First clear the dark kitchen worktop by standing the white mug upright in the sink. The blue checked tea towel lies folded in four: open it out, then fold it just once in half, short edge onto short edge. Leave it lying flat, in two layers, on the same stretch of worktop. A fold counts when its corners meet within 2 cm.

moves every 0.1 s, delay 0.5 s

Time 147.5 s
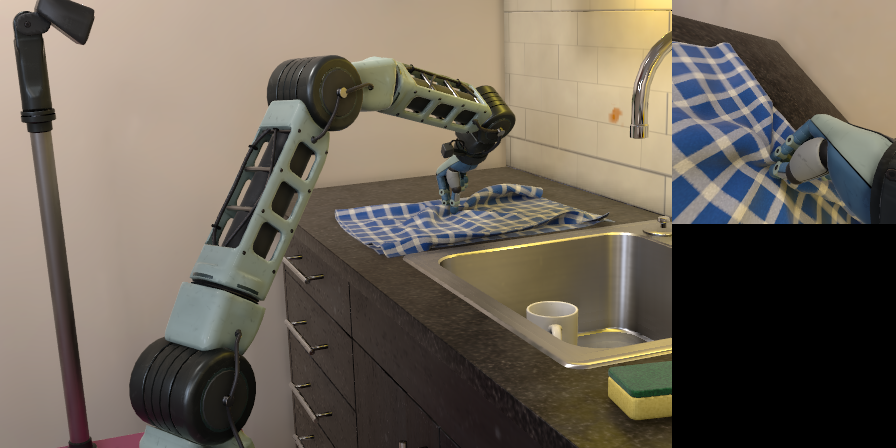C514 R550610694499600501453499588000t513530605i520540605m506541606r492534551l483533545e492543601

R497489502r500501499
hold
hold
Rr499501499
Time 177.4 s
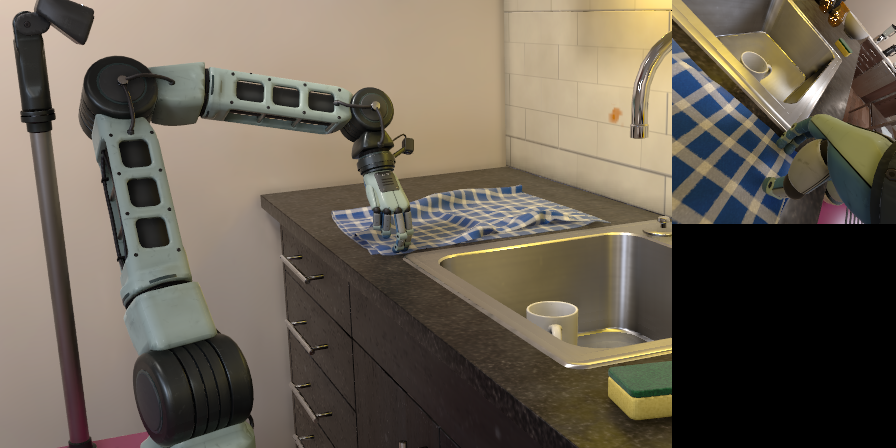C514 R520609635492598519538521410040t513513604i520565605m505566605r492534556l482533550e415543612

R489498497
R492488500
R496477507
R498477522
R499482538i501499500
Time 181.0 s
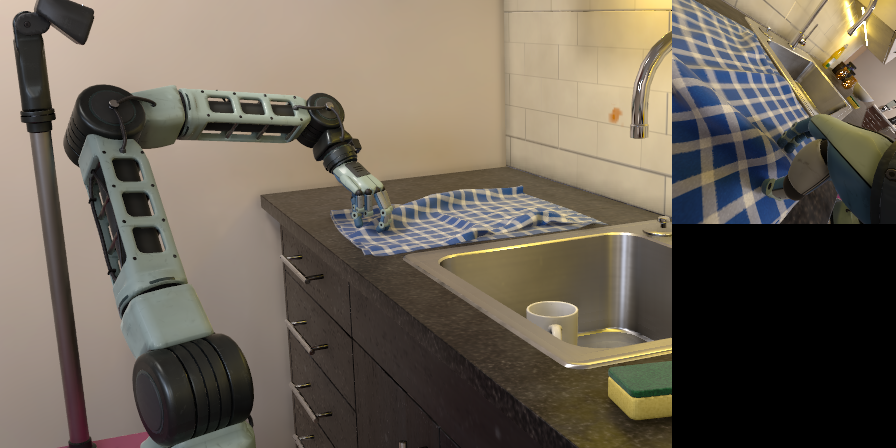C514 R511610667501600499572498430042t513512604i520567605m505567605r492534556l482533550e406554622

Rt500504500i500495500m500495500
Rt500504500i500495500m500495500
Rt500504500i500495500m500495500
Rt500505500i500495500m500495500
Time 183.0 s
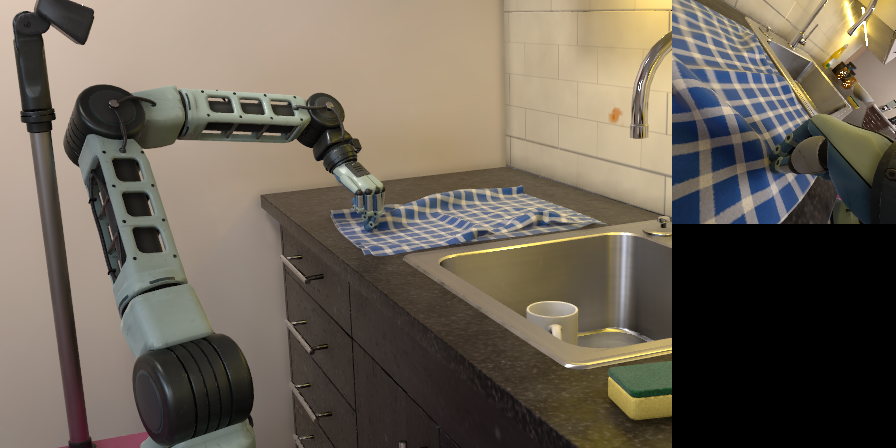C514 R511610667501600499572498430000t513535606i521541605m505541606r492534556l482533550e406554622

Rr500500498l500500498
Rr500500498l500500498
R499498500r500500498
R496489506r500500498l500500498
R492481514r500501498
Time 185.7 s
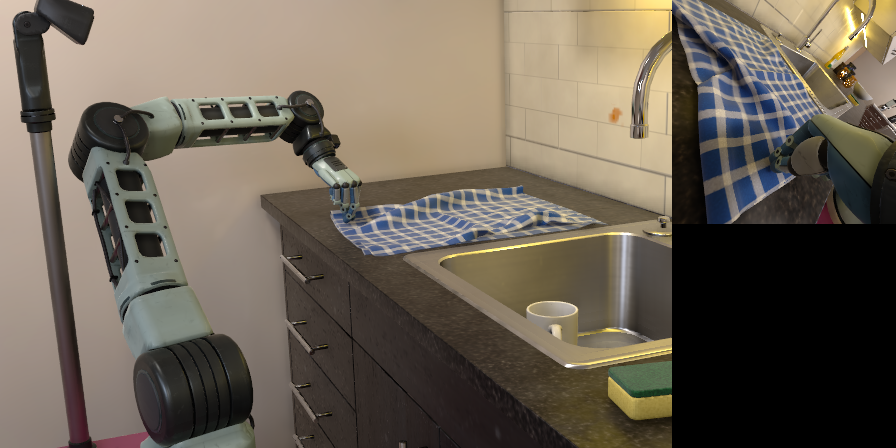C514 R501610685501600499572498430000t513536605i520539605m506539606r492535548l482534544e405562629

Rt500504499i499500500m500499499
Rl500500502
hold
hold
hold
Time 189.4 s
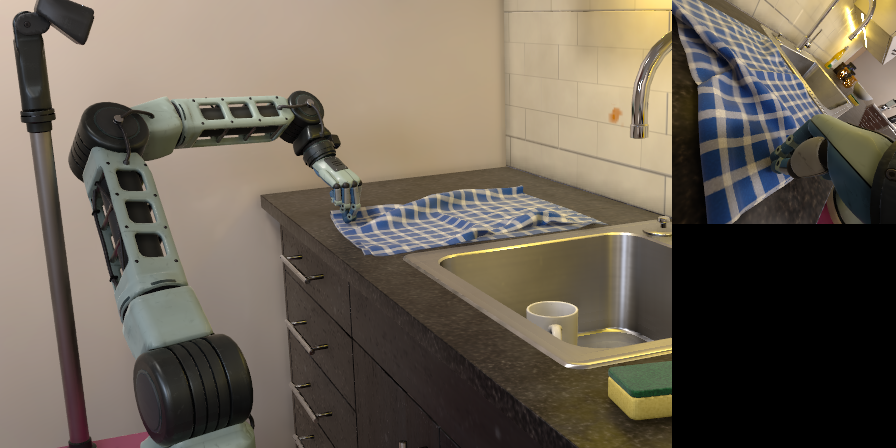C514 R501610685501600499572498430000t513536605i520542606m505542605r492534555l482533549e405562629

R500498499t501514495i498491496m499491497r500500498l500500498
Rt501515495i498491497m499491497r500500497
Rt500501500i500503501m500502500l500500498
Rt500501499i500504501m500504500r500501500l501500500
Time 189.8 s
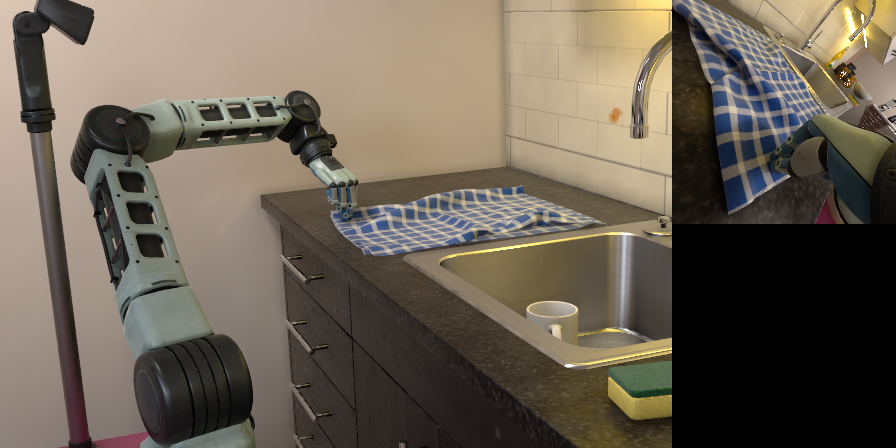C514 R498610690501600499572498430000t513536605i520542606m505542605r492534555l482533549e405563631

Rt500500499r500500502l500500501
Rt500502499i499499500m500500499l500500502
Rt501505498i499497499m500498499l500500501
Rr500501499l500500499
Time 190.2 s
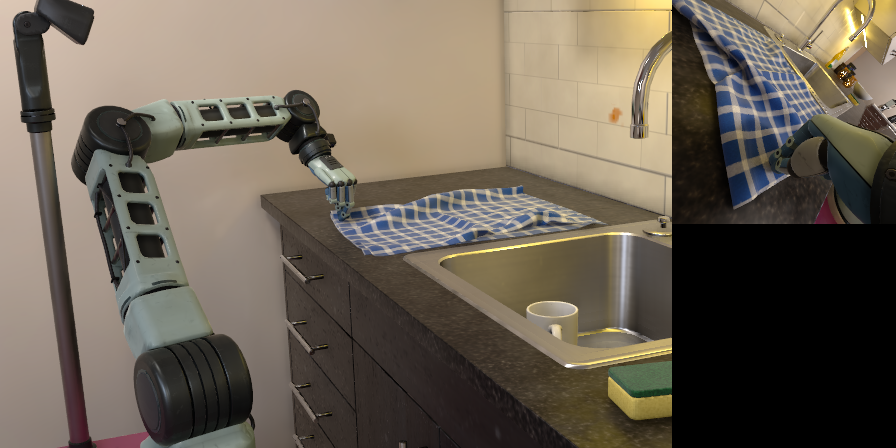C514 R498610690501600499572498430000t512536605i521539604m504539606r492534552l482533548e405563631

R499499500t500505499m500498499
R498499502t500505499r500501498l500500498
R496499507
R494500511t500503499
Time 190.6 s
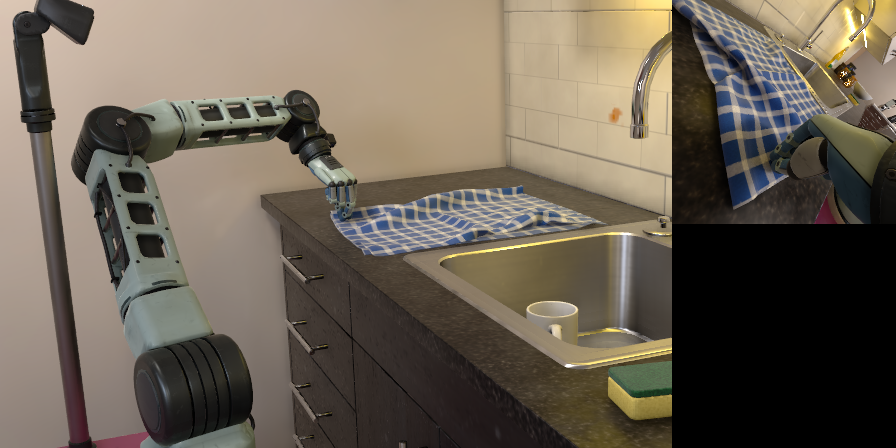C514 R498610690501600499572498430000t513537604i520542605m505542605r492534554l482533549e405563631

R495500508i499498500m500499500r500499500l500500501
R497499502r500499501
R499498500t501507498i498493498m500493499
Rt501512496i498491497m500491497r499501499l501500499
Rt501514495i497491496m499491496r500500498l501501498
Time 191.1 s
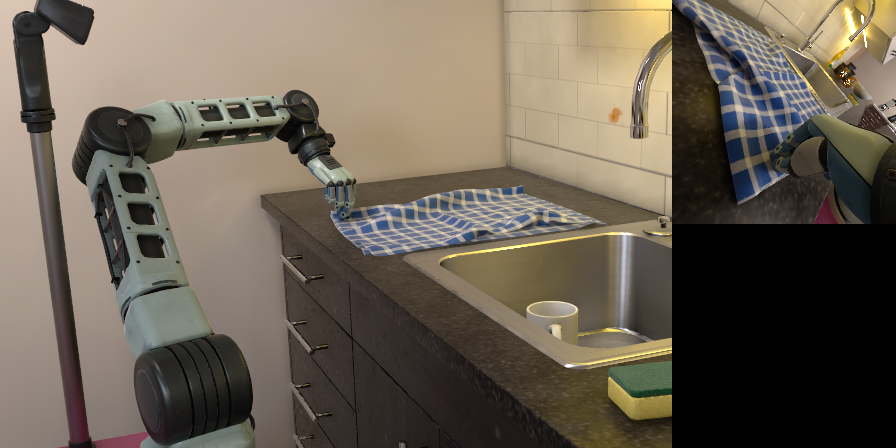C514 R497610692501600499572498430000t513537605i520542605m505542605r492535552l482533547e406565632

Ri497492497r500500498
Rm500493496r500500498l500500498
Rr500500498l500500498
Rr500500498
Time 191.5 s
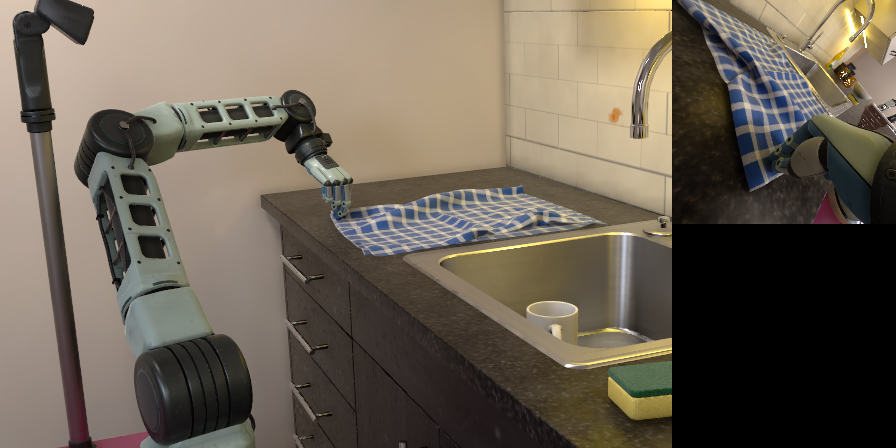C514 R496610694501600499572498430000t513536605i520541605m505540606r492534552l482533548e406565632

Rt500499500i499500500m500501500r500501498l500501499
Ri500503501m499504501r500501501l500500502
Rt500499499r500500504l500499503
Rt500505498i499497499m499499499r500499505l500499504
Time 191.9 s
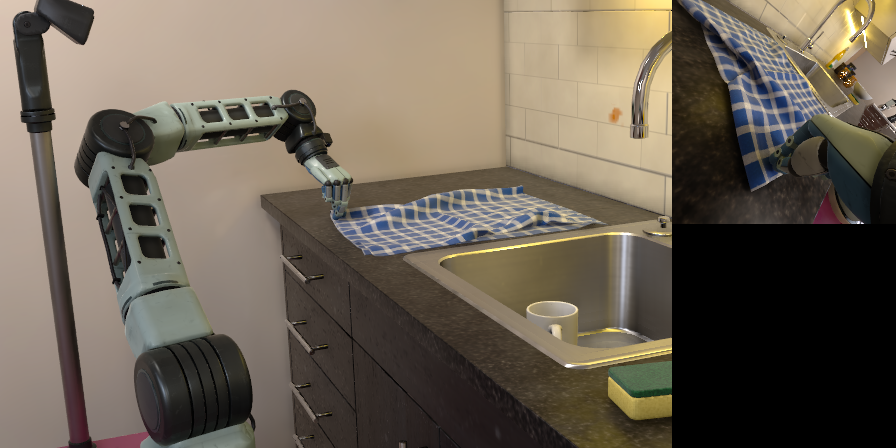C514 R496610694501600499572498430000t512538604i520539605m504538605r492534550l482534545e406565632

Rt500509497i498492497m499494498r500500502l500500502
Rt501513495i497491496m499492496r500501499l500501499
Rt501513496i496491496m500492496r500500498
Ri496493497m501494497r500500498l501501498
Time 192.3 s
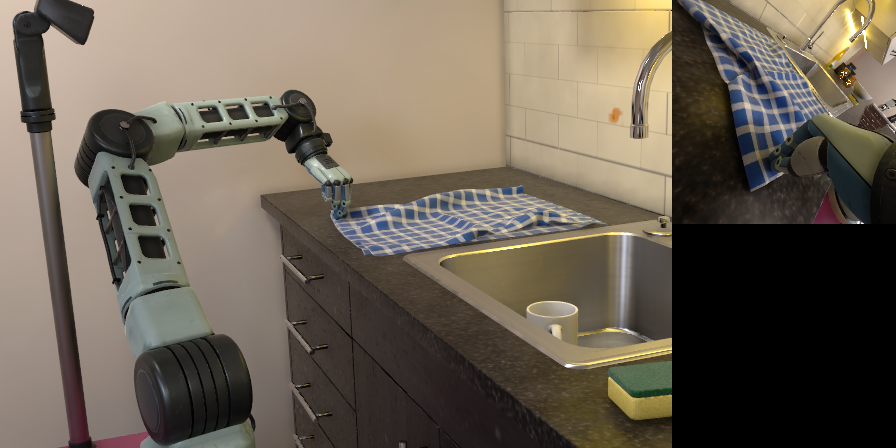C514 R496610694501600499572498430000t513537605i521542606m505541606r492535549l482534545e406565632

Rt500497501i499502501m503505501r499500498
Rt500497500r500500501l500499501
Rt500497500r500499503l500499502
Ri500499500r500499504l500499503
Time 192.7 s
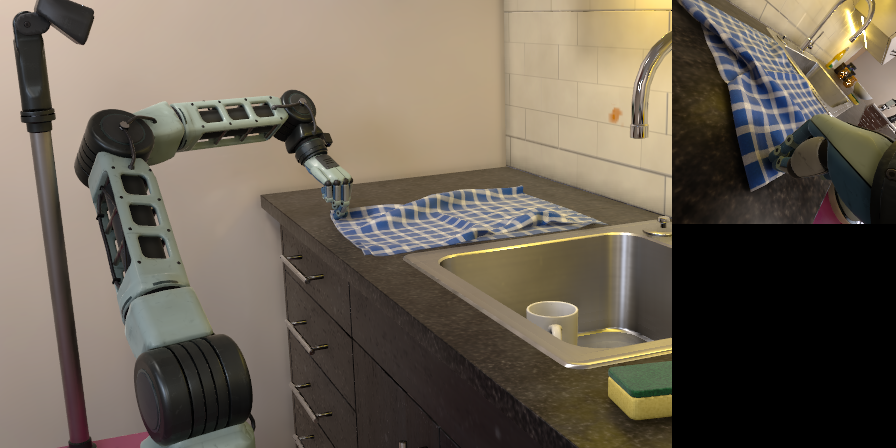C514 R496610694501600499572498430000t512540603i521539605m502537605r492535551l482534547e406565632

Rt500499499i500498499m500501500
Rt500500499
Rm499501500
Rt500502499r500501499l500500499
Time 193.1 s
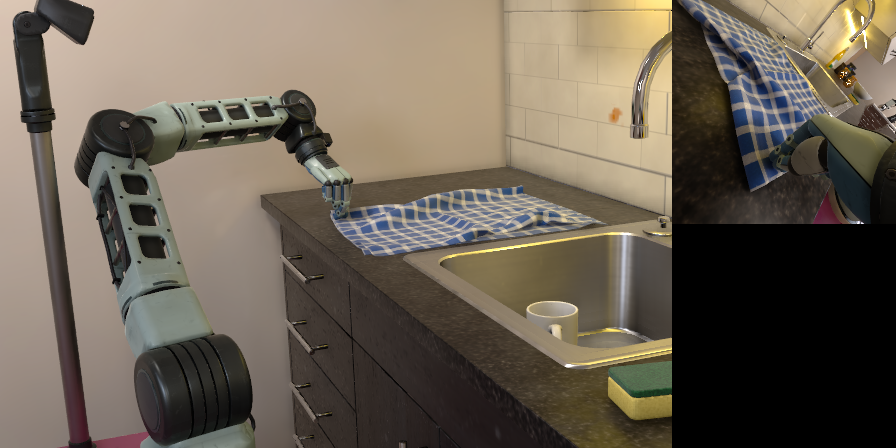C514 R496610694501600499572498430000t513539604i521543606m504540605r492535550l482534546e406565632

R502498494r500501498
R506496485l500500498
R508496480t500501499r500500498
R507501483m500502501
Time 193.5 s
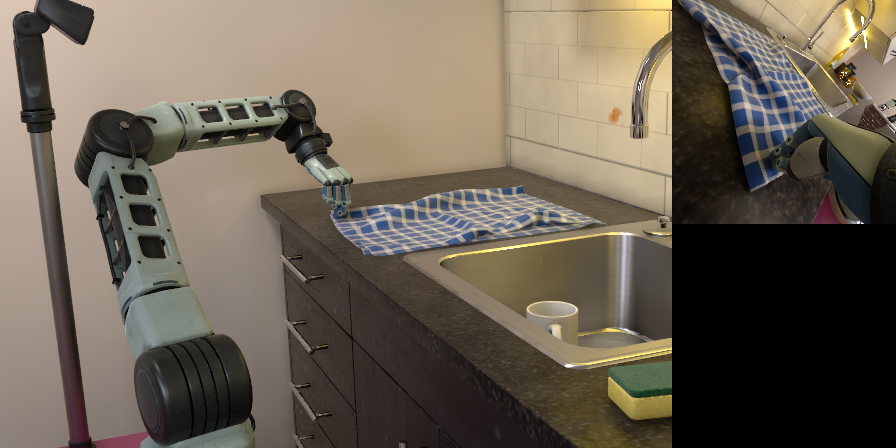C514 R496610694501600499572498430000t513538603i521541605m505539604r492534554l482533549e406565632

R505503488
R502501493i501501500
Rt500502500i500499500m500500501
Rt500506499i499495498m500496500
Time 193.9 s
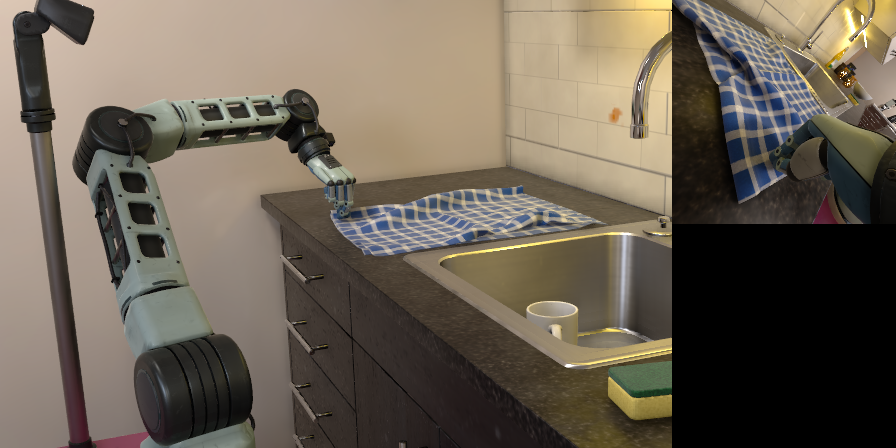C514 R499610689501600499572498430000t513539603i521541605m504539604r492534552l482533547e405563630

Rt501511497i497493497m500494498r500501498l501501499
R498499503m500494498l501501498
R495499509r500500498
R494499511r500501498l500500498
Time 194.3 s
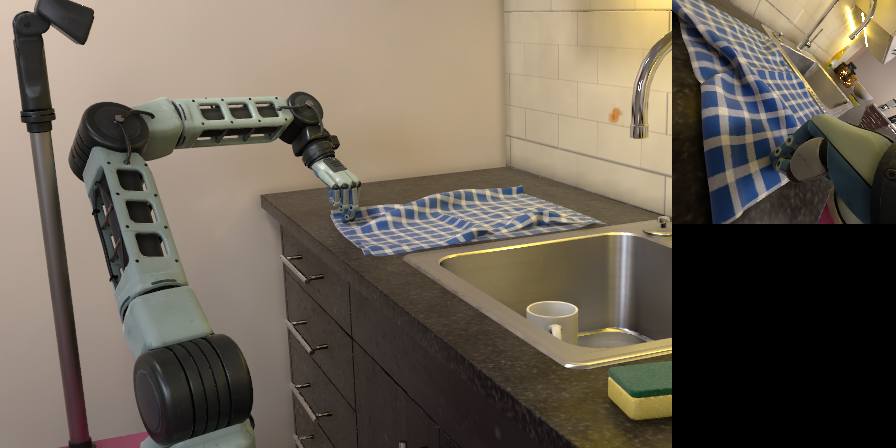C514 R500611686501600499572498430000t513538602i521541605m504539604r492534551l482533546e405562629

Rl500500498
Rt501510497i496494497m501495497
Rr499501499l500501499
Ri497493497
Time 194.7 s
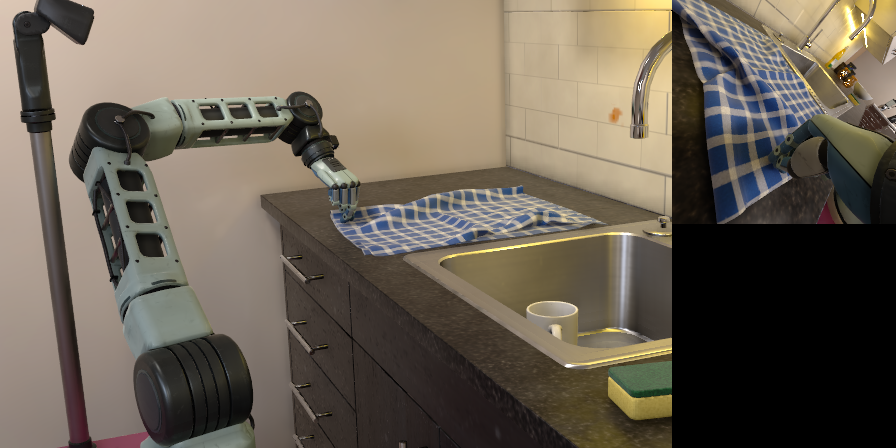C514 R499611688501600499572498430000t513540603i521539605m504537605r492535549l482534545e405563630

hold
hold
R494499510
R490499519
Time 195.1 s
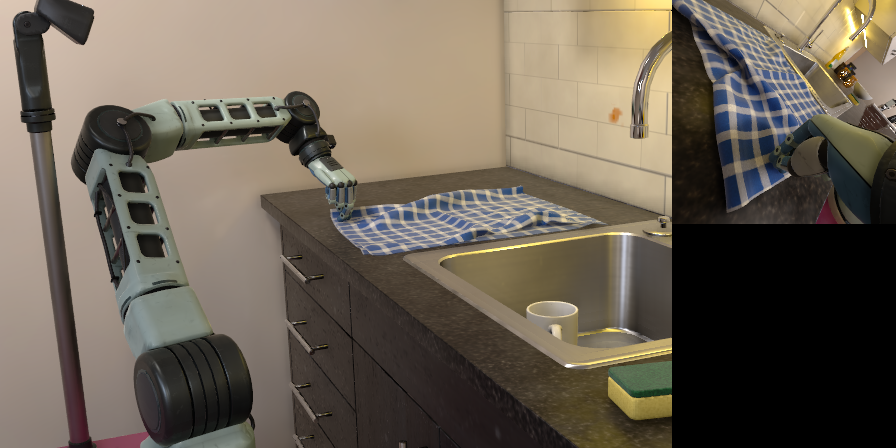C514 R498611689501600499572498430000t514540604i521541605m505537605r492536548l482535543e405563630

R492499513
R497499503
hold
hold
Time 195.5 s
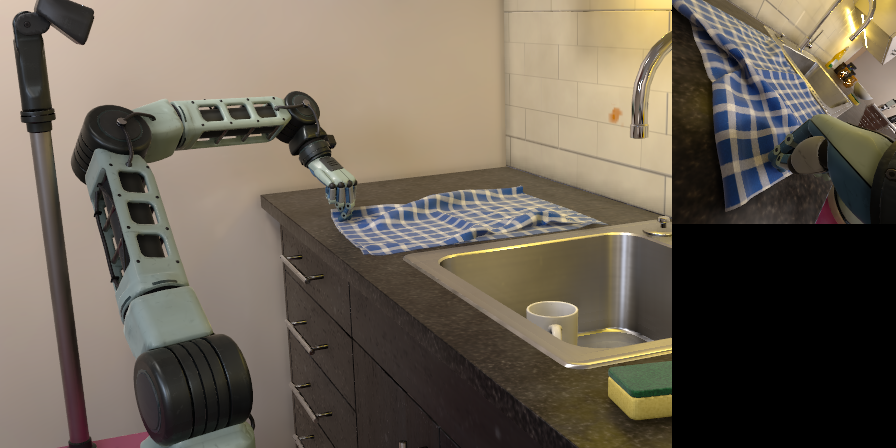C514 R497611691501600499572498430000t515540604i522540605m506537605r491537547l482535543e406564631

hold
R501499500
R501500502
R496500501
R490500498
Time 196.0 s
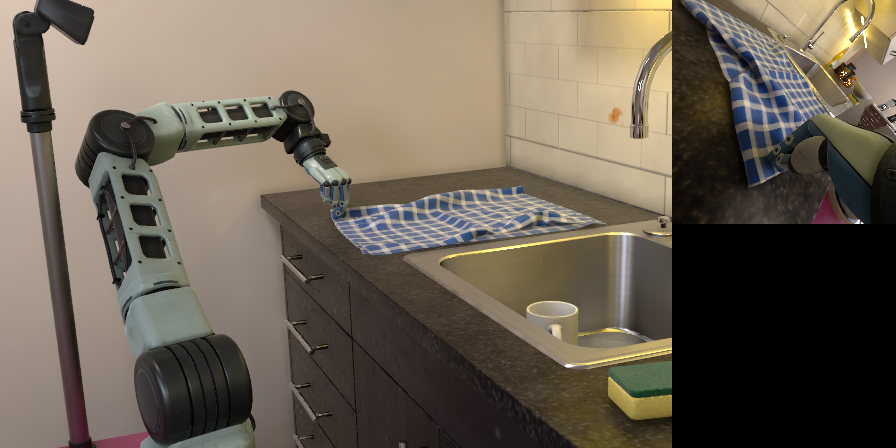C514 R496611695501600499572498430000t515540604i522540605m506537605r491537547l482535543e406565633

R486500497
R487497498i496493497e491501497
R493486498t499501498i498499499m500502499r500499501l500500501e498499498
R503475498t498485501i499513502m501516502r501498504l501498504
R520473497t498477501i499523501m500525501r501498506l500499505
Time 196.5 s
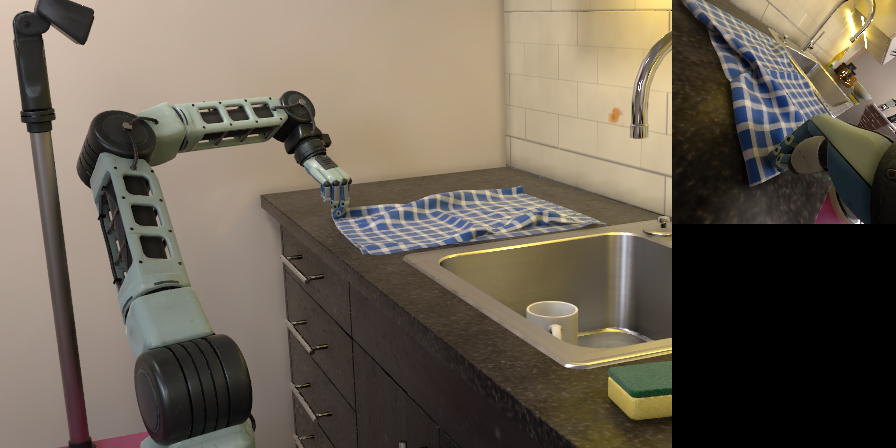C514 R495611696501600499572498430000t515540604i522540605m506537605r491537547l482535543e405565632

R534478495t498473502i498521500m500525502r500499503l501498506
R543482494t499483500m499515499r500500502
R546486494t500501499i499497499m499497499r500500502
R548490494500502500500t500498500i499502500m500501500l500500501
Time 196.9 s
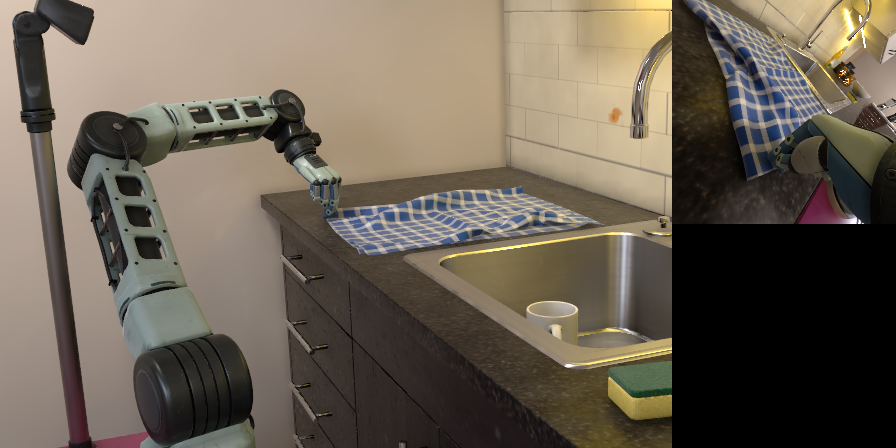C514 R491607695501600499572498430000t515540603i522542605m506539604r491536548l482535543e405564631

R548494494500504500500t500495500i500505500m500505500r500500502
R548500494501508500500i500507500
R544505495502511501500e540514517
R527504496501508501500
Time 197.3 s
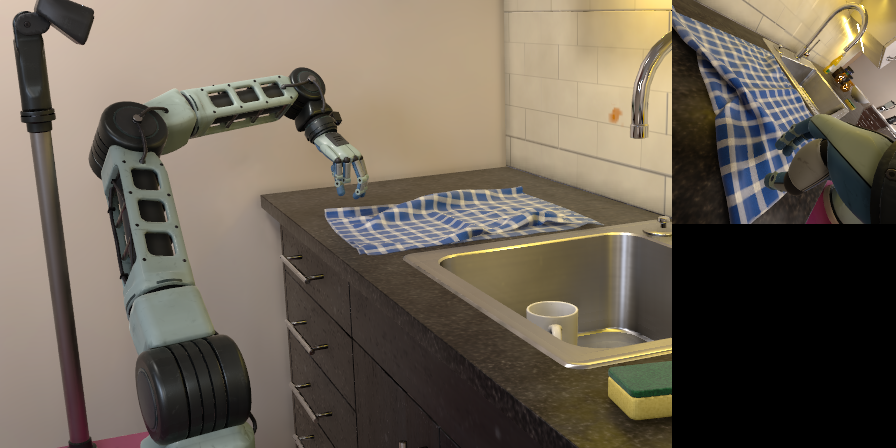C514 R507598694501600499572498430036t513515605i520563606m506564605r492534553l482533550e418562634

hold
hold
hold
hold
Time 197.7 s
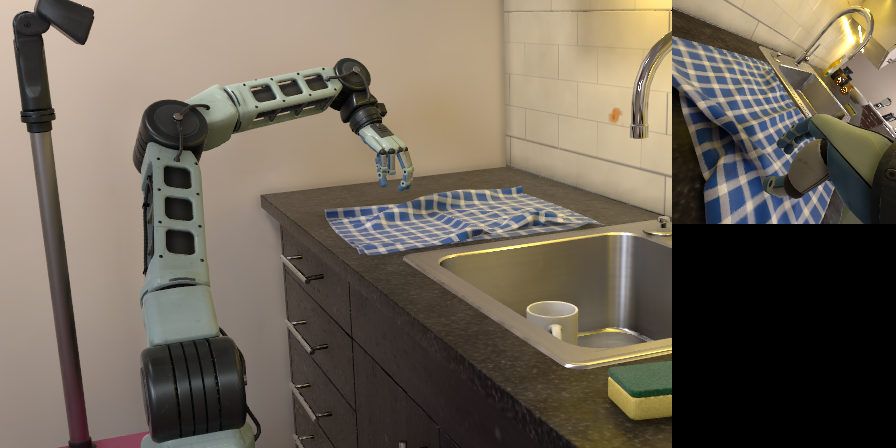C514 R528597692500600499565499424043t513512605i520567606m506567605r492534555l482533550e435565641

R504502502500507499500t500504500i500499500m500499500
R508505505500514499500t500508499i499496499m500496499r500500499l500500499
R509507506499517500500t500503500i500499500m500499500r500499500l500500499
R508506505499517500500t500506500i500497500m500497500
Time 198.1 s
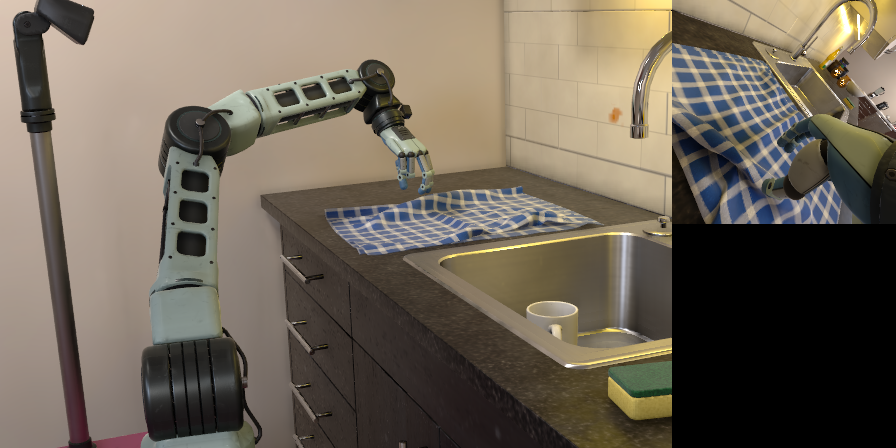C514 R533598691500600500561500421044t513511605i520567606m506568605r492534555l482533550e438567642

R508507505499517500500t500497500i500500501m500499500r500500501l500500501
R507508504500515500500l500500501
R505514503500509500500
R501518501500503500500i500500499
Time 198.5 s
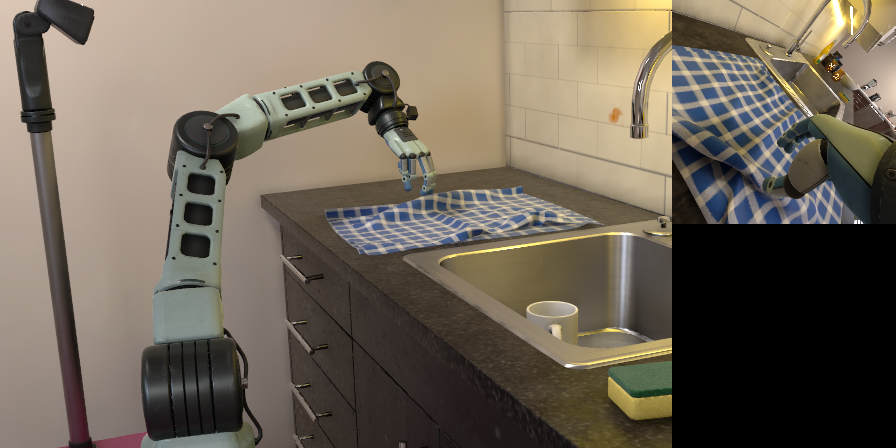C514 R535600693501600499550499413037t513516604i520565605m505566605r492534555l482533550e445572646

R500516500
R500511499
R499505498
hold
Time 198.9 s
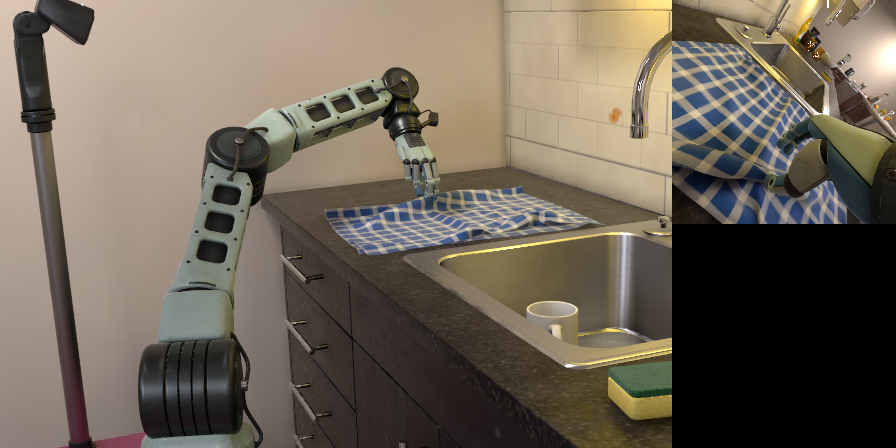C514 R539604695501600498528498404038t513515604i520565606m505564605r492534555l482533550e456579650

hold
hold
hold
R500500499501500500500t500499500i500501500m500502500
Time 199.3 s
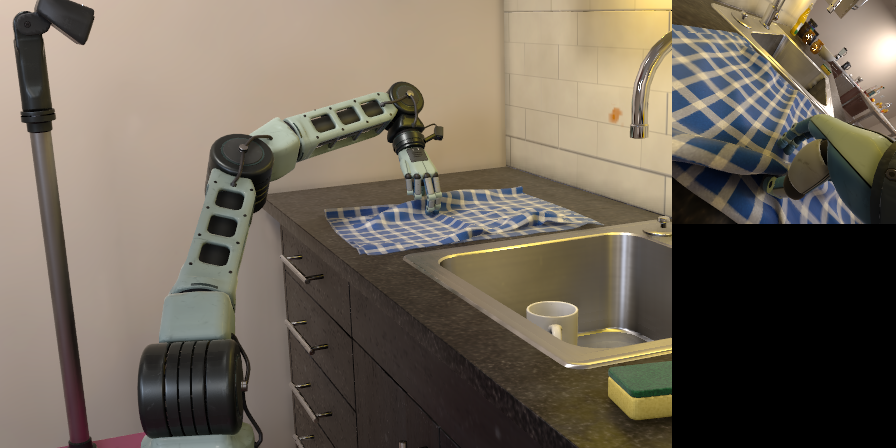C514 R539611696500600498527498404039t512514604i520565605m505564605r492534556l482533550e454580651

Rt499498500i500502500m500503500
R499500500501500500500
R498500501t500495501i500504501m500504501
R498500502t500494501
R498500502t500493500i500503500m500505500
R499501502t500492500i500502500m500506500
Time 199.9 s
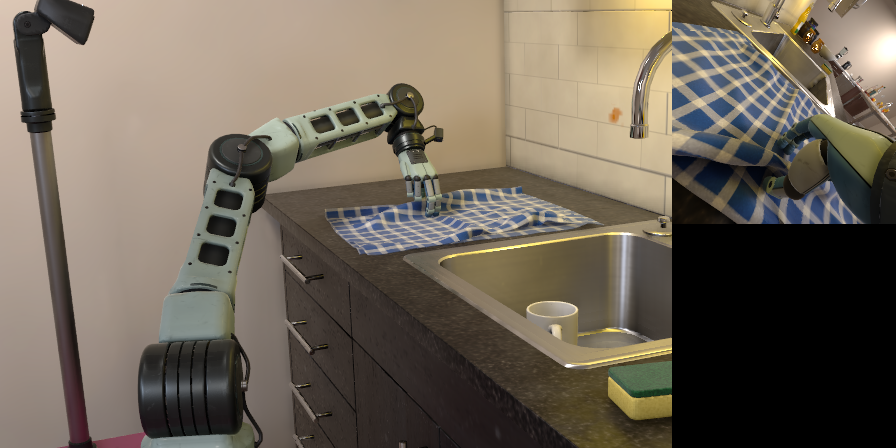C514 R539611696500600499527499404039t513513604i520565605m505565605r492534556l482533550e454580651

R499501502t500491500i500503500m499506500
R499501502t501491500i500503500m499507500
R498501502t501490499i500504500m500507500
R498501502t501491499i500504500m500507500
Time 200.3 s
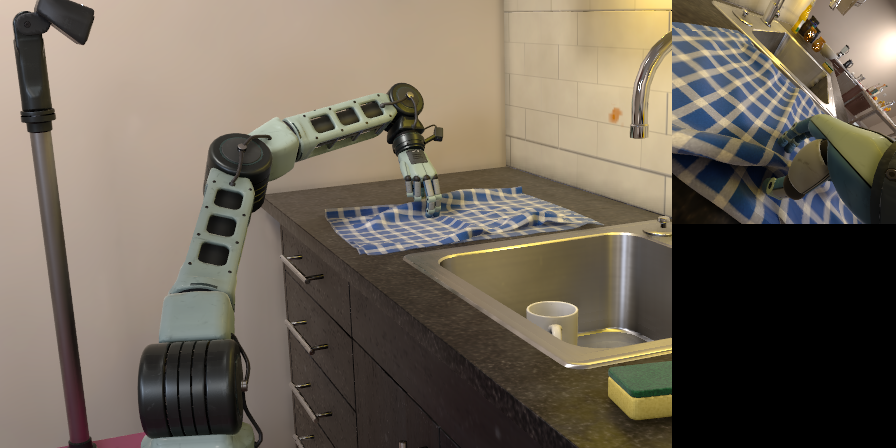C514 R539611696500600499527499404046t512511605i520569606m506569605r492534556l482533550e454580651

Rt501490499i500505500m500507500
R499500501m500506500
R499500502t500493499i500506499m500508500
R499500502
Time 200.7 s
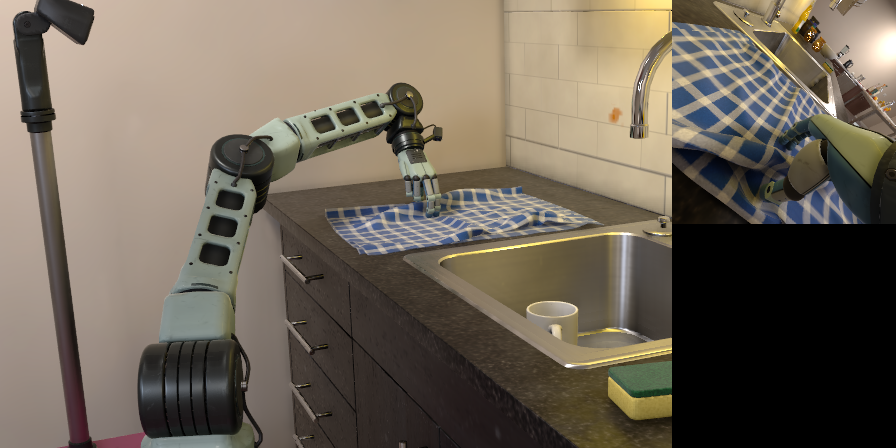C514 R539611698500600499527499404057t512505605i520573606m505575605r492534556l482533550e455581651

R498500501t500495499i500506500m500507500
R498500501t500497499i500502500
R498500502t500496499i500502500m500506500
R499500502
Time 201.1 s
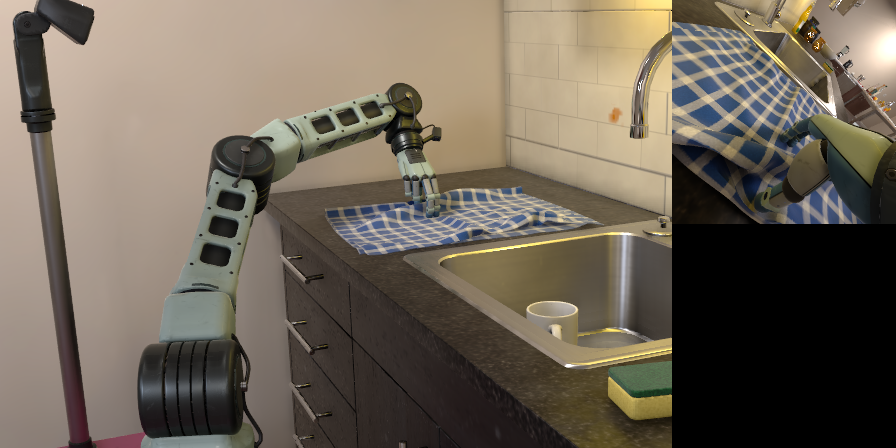C514 R538611699500600499527499404072t513495604i520578606m505581605r492534556l482533550e456582651

R499500501t499497499i500503500m500505500
R499500501
R499500502t499498499i500503500m500505500
R499500501t500498499i500502499
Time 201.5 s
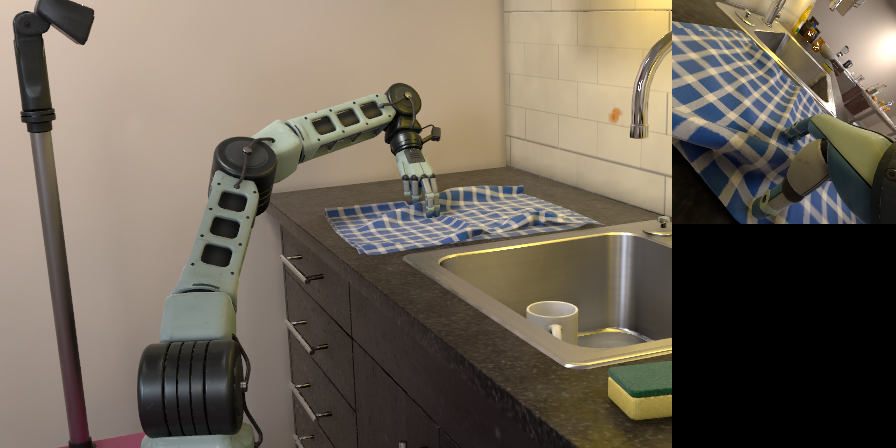C514 R538611700500600499527499404081t513491603i520584605m505587605r492534556l482533550e456582651

R498500501t500500501i500502499
Rt500502501m501501500
Ri500503499m500499500
Ri500504499m500498501
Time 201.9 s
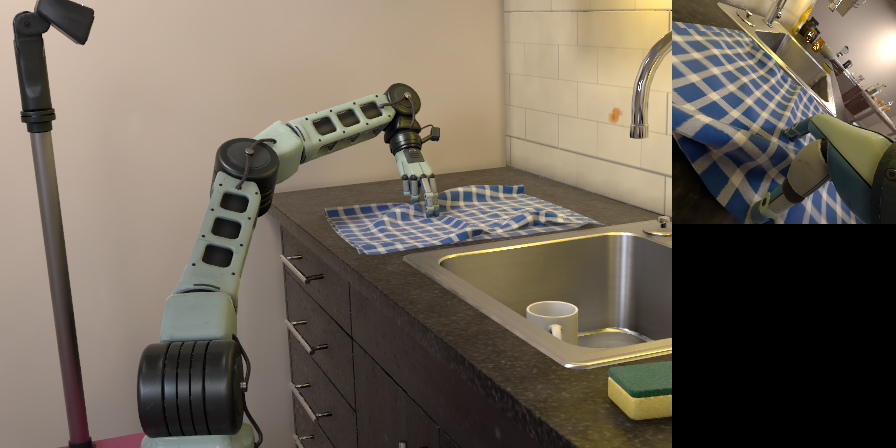C514 R538611701500600499527499404081t512488602i520588605m505591605r492534556l482533550e457583652

Rm500497501
Rt501501501m500496501
Ri500499501m500495501
Rm500494501
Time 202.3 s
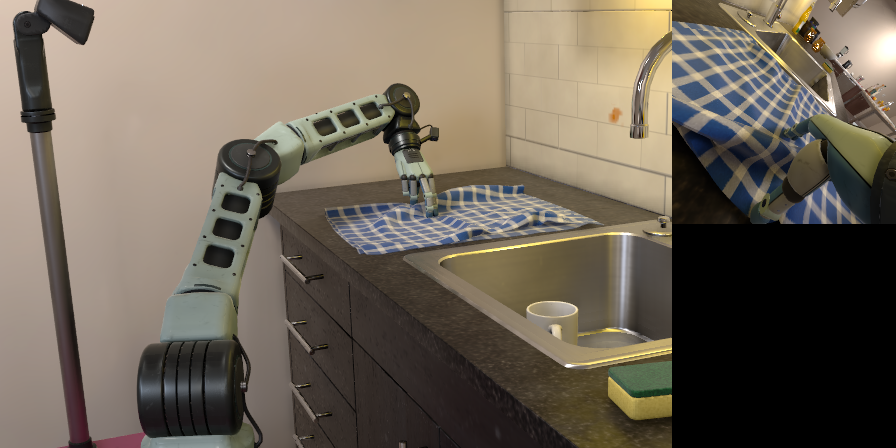C514 R538611702500600499527499404081t512488602i520587605m505594605r492534556l482533550e457583652

Rm500494501
Rm500494501
hold
Rt500501500m500494501
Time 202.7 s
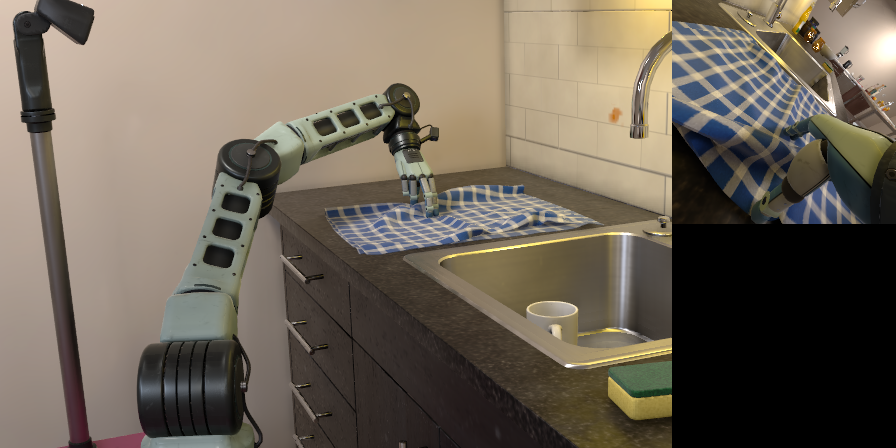C514 R538611702500600499527499404081t512489603i520591604m505594605r492534556l482533550e457583652

R499499500i500502499
R500495499
R500491499m500496501
R499488499t500499500m500500501
R499487499m500503500
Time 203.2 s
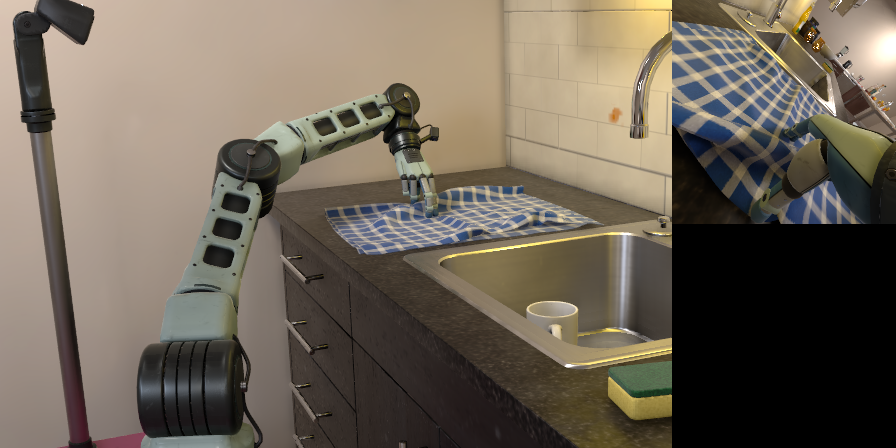C514 R538611702500600499527499404081t513489603i520588605m505591605r492534556l482533550e457583652

R499488499
R499489499m500502499
R499489499e509491494
R502493498499501501500e517481486
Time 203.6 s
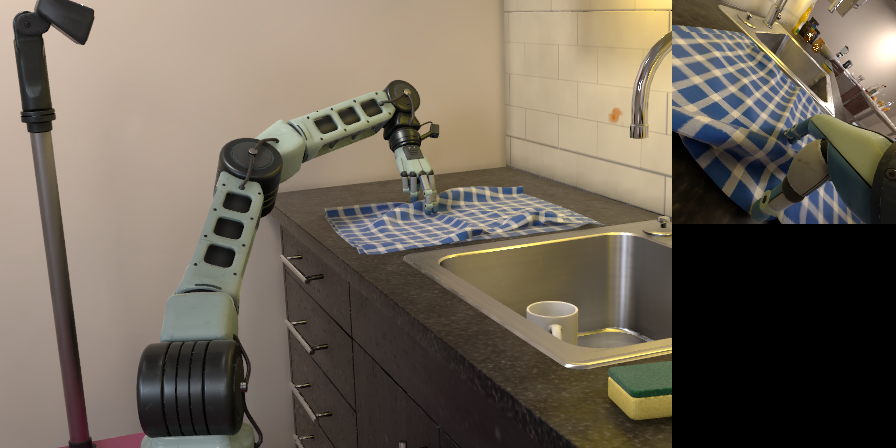C514 R538609702500600499527499404081t513490603i520586605m505586606r492534556l482533550e458583651

R502493497e525473479
R498487499501500500500e522472477
R496487501502499499500e512483485
Re504495495
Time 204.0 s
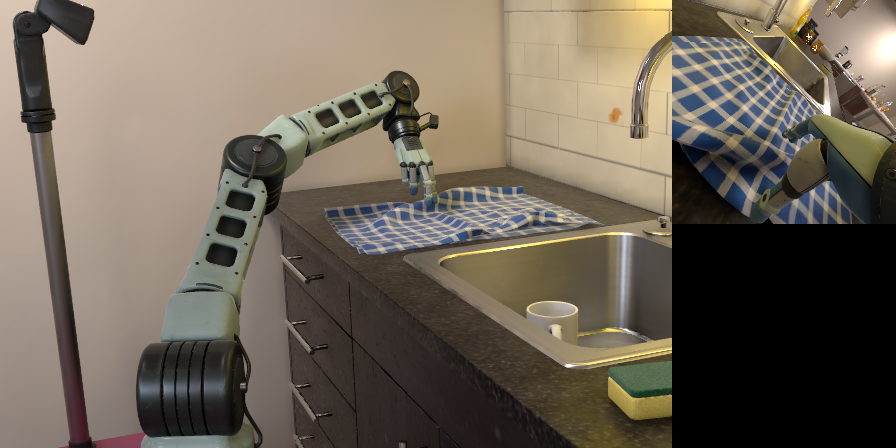C514 R538604702500600499527499404081t513489603i520586605m505589605r492534556l482533550e461580650

hold
hold
R505499500501497499500t500505501i500496500m500495500
R511499500502495497500t500512501i500489500m500488500
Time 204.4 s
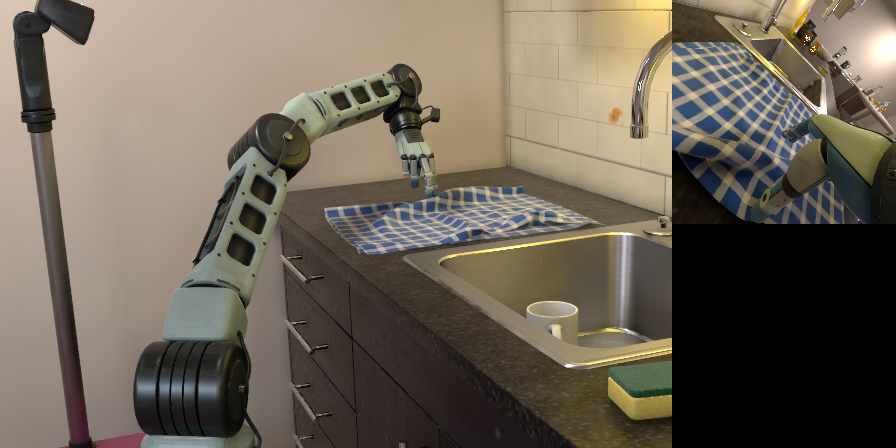C514 R537600702500600500527499404081t513489603i520586605m505589605r492534556l482533550e470570642

R514499500502494497500t500513501m500488500
R514499500502493497500t500513500m500488500
R513500501503493496500t500512500i501493499m500488500
R512499501503494496500t500513500i501489500m500488500
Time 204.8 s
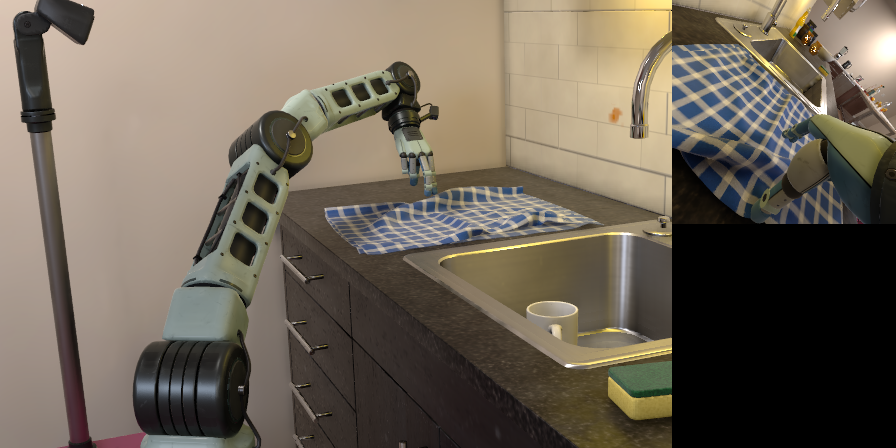C514 R539600702501600500529500404081t513490604i519585606m505588605r492534556l482533550e470570641

R514499500502494496500t500512500i500488500m500488500
R515499500503493497500t500511500i500488500m500488500
R513499500503493497500t500510500i500489500m500490500
R513498500502494496500t500503500i500495500m500495500
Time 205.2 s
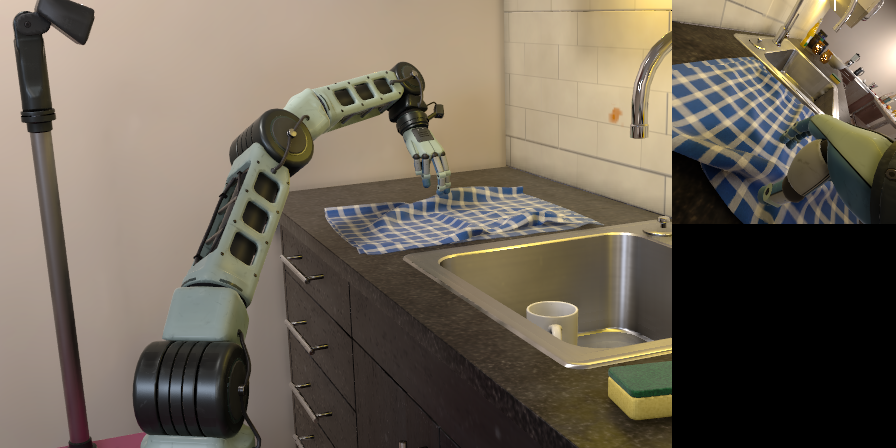C514 R545601703505600504538502407053t513507604i520573605m505572605r492534556l482533550e470568640

R513499501502494496500t500504500i500496500m500497500
R514500500503494497500t500502499m500498499
R513499500503493497500t501509498i499495499m500495499r500500498l500500498
R512499500502494497500t500502500i500498500m500499500r499500500l501500500
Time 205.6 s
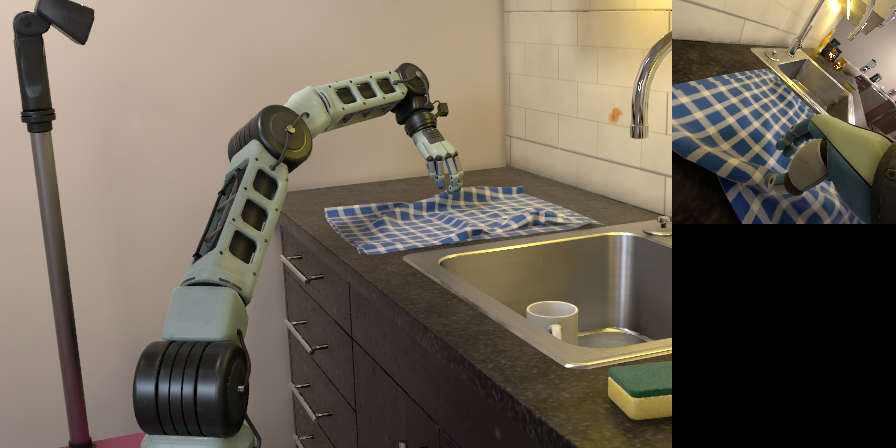C514 R552601704509599508547503412024t513521605i520558606m505557605r492534556l482533550e470566639

R507499500501497498500t500499501i500501500m500501501
R502500499501499499500r500500501l500500501
R499509499
R499519499
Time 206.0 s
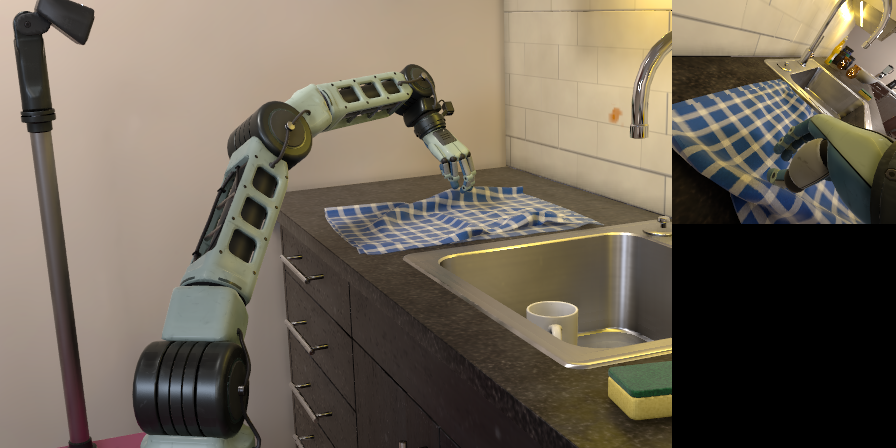C514 R558602705513598513555504417015t513526604i520553605m505553605r492534555l482533550e470565638

R499520499
R499513499
R499506499
hold
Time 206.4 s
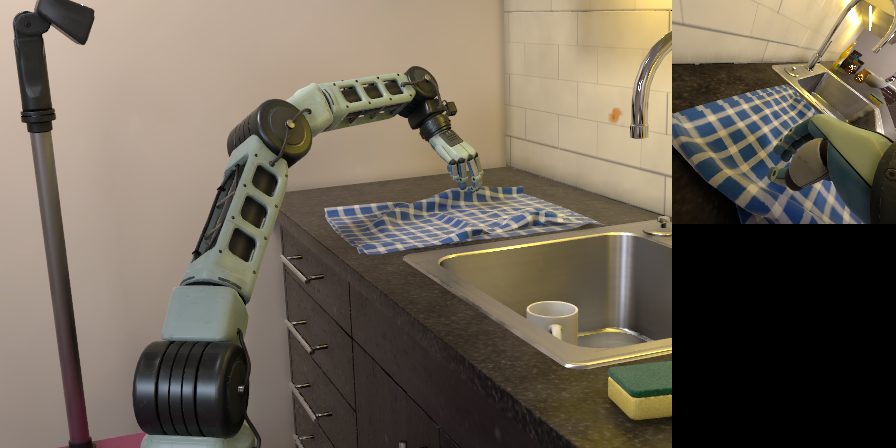C514 R560604705514598515558504419016t513525605i520554605m505554605r492534555l482533550e470564637

Rm500501500
hold
Rt500497500i500503500m500505500
R498500500m500505501
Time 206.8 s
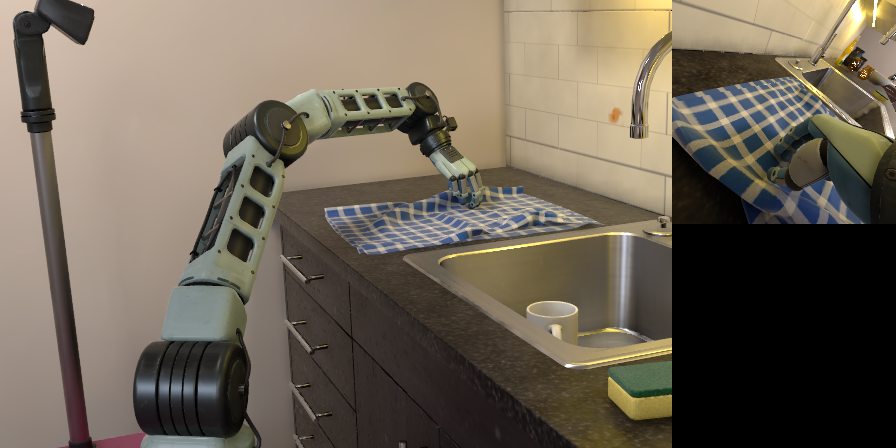C514 R560610705515598515558504419016t513525605i520554605m505553605r492534555l482533550e468565638

R498500501500501499500t500496500i500503500m500506501
R498499502t500496500i500503500m500508501
R497499502t500496500i500503500m499508501
R497500501t500495500i500504500m499510501
R498500501499501500500
R498500502t500494500i500505500m500510501
R498500502t500495500
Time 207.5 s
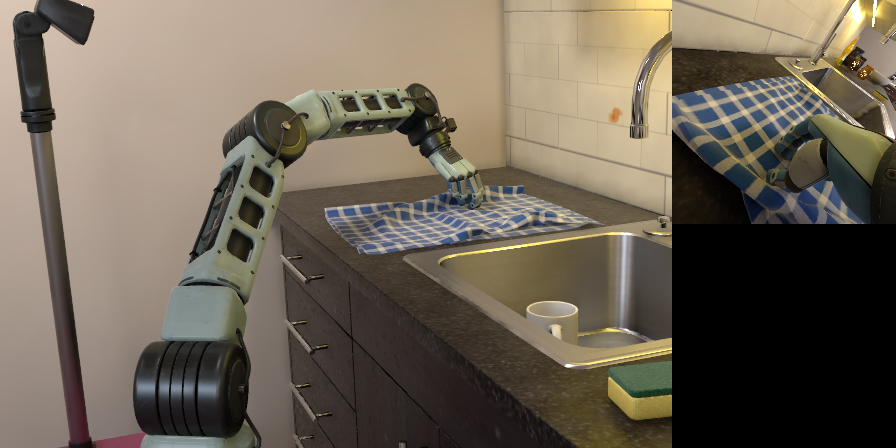C514 R560611706515598514557503418023t513522605i520557605m505557604r492534555l482533550e468566639

R498500501t500492500i500505500m500510501
R498500501500500499500t500493499m500509501
R498500502t500491499i500505500m500511501
R498500502i500504500m500510501
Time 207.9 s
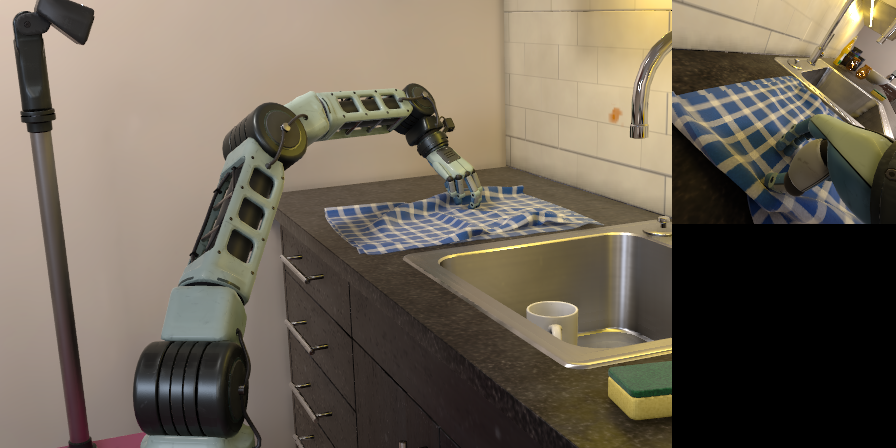C514 R559611707516598513557502418033t513517605i520562605m505564604r492534556l482533550e468567640

R498500501500501500500t500492500i500505500m500511501
R497500502t500491500i500505500m500511500
R497500502500500500500t500490500i500505500m500511500
R498501502t501489500i500504500m500509500
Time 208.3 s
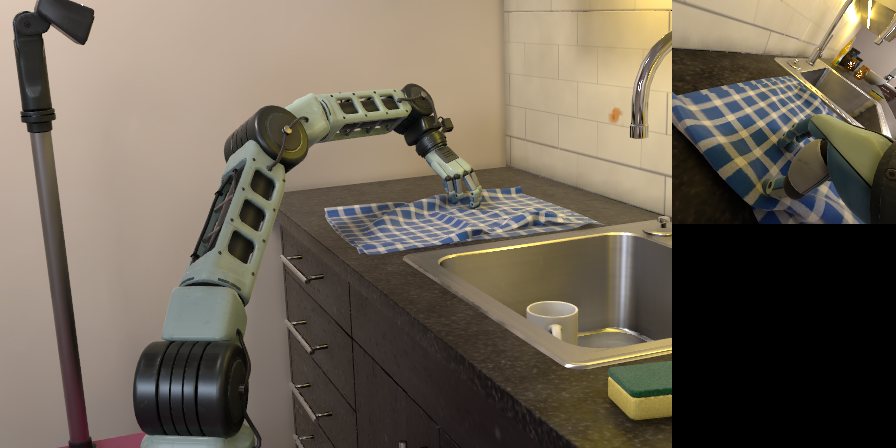C514 R558611708517598513557501418046t513510604i520567605m505570604r492534555l482533550e468568640

R498500502499500500500t501489499i500504500m500507500
R497500502t500487499i500505500m500508500
R497500502t500488498m500505499
R497500503t500488497i500505500m499506499
